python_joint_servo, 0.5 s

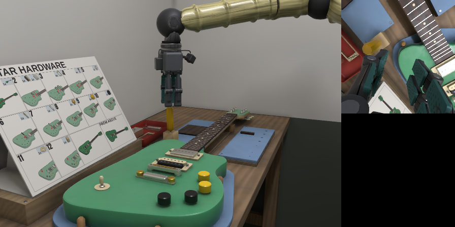R joints 121 51 54 90 -71 -80 -1, 802 -393 173, 0 0 -100, -53 85 0, 44. Torso joints 636. Base. Camera 469 568 379, 32 -92 -24, -94 -33 0
arm.servo_j([2.120, 0.898, 0.945, 1.578, -1.233, -1.396, -0.012])
arm.gripper.move(0.044)
torso.move(0.636)
base.move(0.000, 0.000, 0.000)

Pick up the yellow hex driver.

arm.servo_j([2.083, 0.919, 0.964, 1.479, -1.255, -1.421, -0.427])
